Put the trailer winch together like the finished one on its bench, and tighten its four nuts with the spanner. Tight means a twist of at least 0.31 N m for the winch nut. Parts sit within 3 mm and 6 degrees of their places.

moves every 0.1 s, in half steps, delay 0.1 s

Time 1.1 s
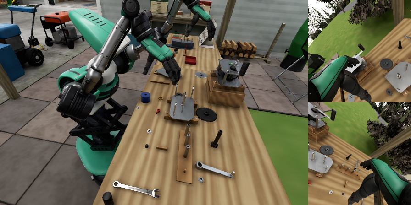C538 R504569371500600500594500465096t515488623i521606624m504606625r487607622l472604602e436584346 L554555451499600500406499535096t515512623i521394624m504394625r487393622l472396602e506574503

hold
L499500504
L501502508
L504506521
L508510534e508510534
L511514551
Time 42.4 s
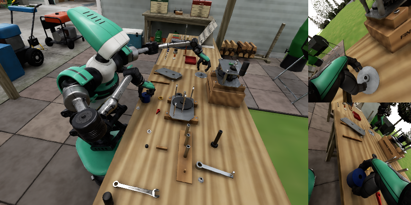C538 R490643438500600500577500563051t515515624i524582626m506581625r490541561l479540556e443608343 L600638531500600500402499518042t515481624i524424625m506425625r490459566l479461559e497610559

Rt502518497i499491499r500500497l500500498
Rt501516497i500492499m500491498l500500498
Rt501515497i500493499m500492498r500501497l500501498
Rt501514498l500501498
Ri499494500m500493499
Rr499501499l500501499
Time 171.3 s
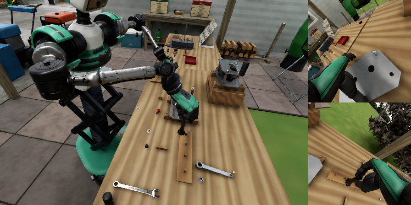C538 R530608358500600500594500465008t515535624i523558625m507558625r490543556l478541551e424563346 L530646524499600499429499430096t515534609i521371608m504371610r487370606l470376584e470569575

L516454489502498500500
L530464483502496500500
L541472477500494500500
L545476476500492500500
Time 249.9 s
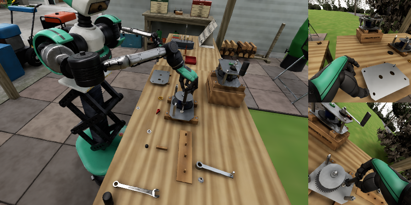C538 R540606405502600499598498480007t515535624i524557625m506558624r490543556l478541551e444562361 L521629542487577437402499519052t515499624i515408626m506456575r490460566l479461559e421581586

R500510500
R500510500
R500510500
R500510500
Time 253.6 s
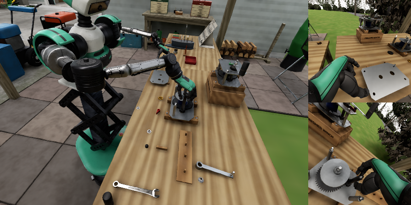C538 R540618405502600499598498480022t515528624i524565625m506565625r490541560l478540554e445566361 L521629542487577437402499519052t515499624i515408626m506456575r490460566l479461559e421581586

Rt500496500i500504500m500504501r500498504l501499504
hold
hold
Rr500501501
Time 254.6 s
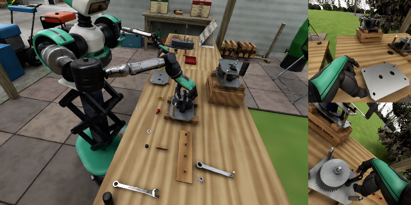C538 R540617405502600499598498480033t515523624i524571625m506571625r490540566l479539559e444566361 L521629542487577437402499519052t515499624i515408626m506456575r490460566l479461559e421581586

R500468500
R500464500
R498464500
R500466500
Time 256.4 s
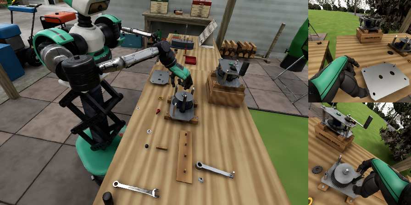C538 R530605416504599515598499481044t515517624i524577625m506577625r490540566l479539559e440564356 L521629542487577437402499519052t515499624i515408626m506456575r490460566l479461559e421581586

R452504571525498496500t500494500i500506500m500506500
R460512574525500496500t500498500i500502500m500502500
R467518577525500496500t500494500i500506500m500506500
R471522580523500498500t500498500i500502500m500502500
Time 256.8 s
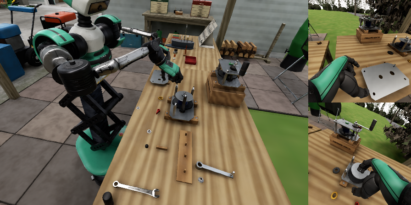C538 R522606430506595530598499481054t515512624i524582625m506582625r490540566l479539559e438566355 L521629542487577437402499519052t515499624i515408626m506456575r490460566l479461559e421581586

R473522580523500496500t500495500i500505500m500505500
R473522580521500496500t500498500i500502500m500502500
R473524578521498496500t500495500i500504500m500505500
R474530577521500496500t500498500i500502500m500502500
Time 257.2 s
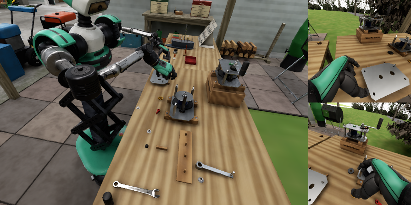C538 R516610447509589545598500481063t515508624i524586625m506586625r490540566l479539559e442572357 L521629542487577437402499519052t515499624i515408626m506456575r490460566l479461559e421581586

R474540575519500495500t500496500i500504500m500503500
R477548569517500497500
R480554565514500499500t500497500i500503500m500503500
R481554560513500498500t500498500
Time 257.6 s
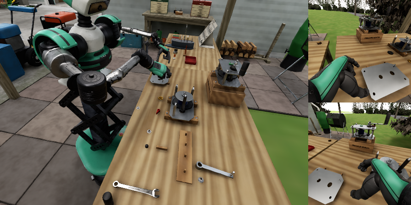C538 R511619464511581557598500482071t515504624i524590625m506590625r490540566l479539559e446583364 L521629542487577437402499519052t515499624i515408626m506456575r490460566l479461559e421581586

R483546550509500498500t500498500m500502500
R487538538507500497500
R491526525506500499500
R495516515504500499500
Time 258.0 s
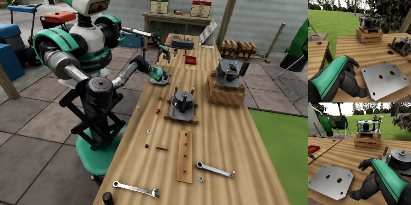C538 R508628474512577562598500482075t515502624i524592625m506592625r490540566l479539559e448591369 L521629542487577437402499519052t515499624i515408626m506456575r490460566l479461559e421581586

R499506508
hold
hold
hold
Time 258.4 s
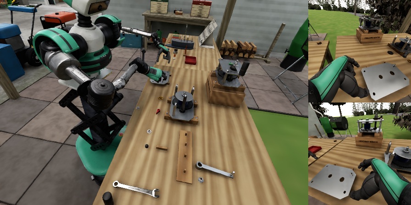C538 R507630476512577563598500482075t515501624i524592625m506592625r490540566l479539559e448592370 L521629542487577437402499519052t515499624i515408626m506456575r490460566l479461559e421581586

Ri499501500m500499500
Rt500497500i497505500m499487497
Rt500492500i494509500m499465482
Rt500489499i493511499m499458463
Rt500490498i494508498m501469455
Ri497504499m500487474
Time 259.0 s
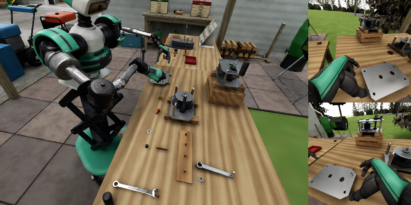C538 R507630476512577563598500482070t515492624i517603625m505550596r490540566l479539559e448592370 L521629542487577437402499519052t515499624i515408626m506456575r490460566l479461559e421581586

Rm501497491
Rm501500495
hold
hold
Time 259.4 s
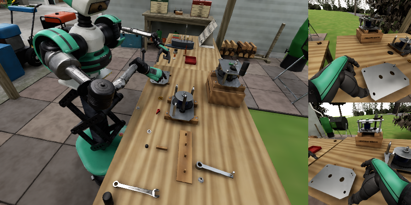C538 R507630476512577563598500482071t515488623i515605624m506544578r490540566l479539559e448592370 L521629542487577437402499519052t515499624i515408626m506456575r490460566l479461559e421581586

hold
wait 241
R500502500t500509502i499492502 L500500500t500498500i501501500
R500504500t500515502i499486502 L500502500t500495496i500503497
R500508502t501515499i500484497 L498506498t500495495
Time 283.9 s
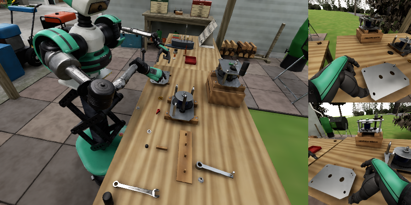C538 R507630476512577563598500482060t515496624i515597626m507544574r490540566l479539559e448592370 L521630542487577437402499519048t515496624i515410625m506456575r490460566l479461559e421581586

R500510502t500512493i500489494 L498510498t500496497i500503498
R499514504t500508494i500494496 L499516496t500496501i500505501m500500498r500500499l500500499
R501518506t500506501i500496502m500500499r500500499l500500499 L499520496t500500498i500502497m500500499r500500501l501500500
R501524506t500499500i500498495m499500500r499500500l500500501e503506507 L499524496t500497498i500502500r500501500
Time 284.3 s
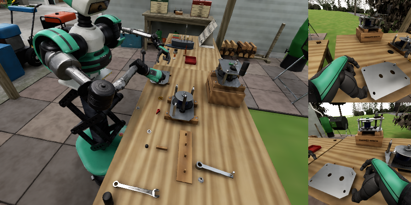C538 R507633477512577563598500482040t515509620i515585622m507544574r490540566l479539559e448594371 L521633542487577437402499519041t515491621i515415623m506456573r490460566l479461559e422581586

R501528506t500501496i500499496r499500500l500500501 L499526496t500494497i501504500m500500498r500500498l500500498
R502530509500500500500t500505496i501498500m500500499r500500499l500501500 L499530496t499502499i500499498m500500501r500499500l499500500
R502530511t500500497i500501498m501500500r501500500l501500500 L499532494i500497497r500500501l500500501
R501530508t500501500i500498498 L497532495500498500500t499504500i500496497
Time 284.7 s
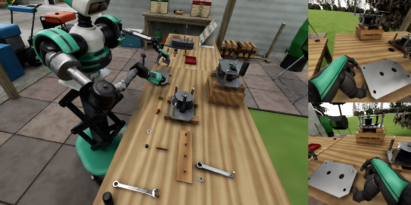C538 R508639478512577563598500482036t515512617i515582619m506544574r490540565l479539559e448596373 L521639541487577437402499519041t515491619i515415620m506456574r490460566l479461559e423582586

R501528506t500504500i500494497m500500498r500501498l500500498 L499528496t499501500
R501526506t500500499i500501500m499500500r499500500l499500500 L499524496t501500500
R503522505t500503499i500497500m500500499r500500499l500500499 L499520496
R501516504t500497500i500503500m500500501r500500501l500500501 L498516498
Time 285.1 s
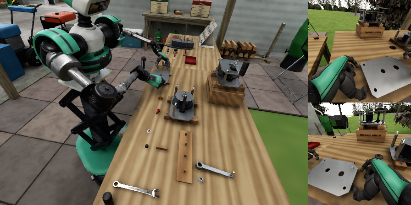C538 R508644480512577563598500482034t515513616i515581617m506544573r490540565l478539559e448599374 L521644540488577437402499518043t515492619i515413619m506456574r490460566l479461560e423583586

R499512504t500497499i500503499m500500501r500500501 L498512498
R500508502 L498508498
R500506500 L500506498
R500502500500498500500 L500502498
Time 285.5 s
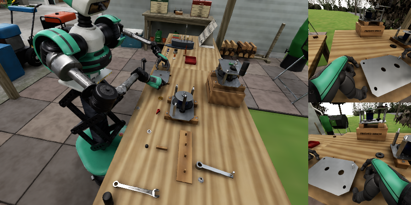C538 R508646480512577563598500482038t515510615i515583616m506544574r490540566l478539559e448601375 L520646539487577437402499519043t515492619i515413619m506456574r490460566l479461560e424583586

hold
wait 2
R500500500
R500502500 L500502500
R500504502
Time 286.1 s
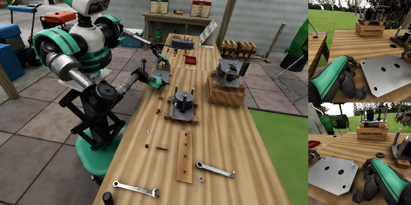C538 R508647480511577563598500483039t515510615i515584616m506544574r490540566l478539559e448601375 L521647539488577437402499518043t515492619i515413619m506456574r490460566l479461560e424584586

R500504502 L500502498
R500504502 L500502498
R500504502 L498502498
R500504502 L498502498
